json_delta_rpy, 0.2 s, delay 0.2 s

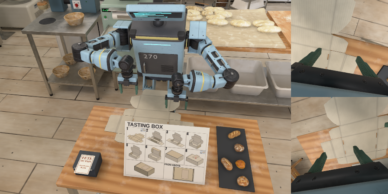R 396 -142 211, 0 0 -100, 0 100 0, 85. L 369 149 94, 0 0 -100, 0 100 0, 110. Base. Camera 1544 196 1164, -75 -15 -64, -17 98 -4

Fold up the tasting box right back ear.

{"right": {"position": {"x": -8.2, "y": -6.7, "z": -52.5}}}
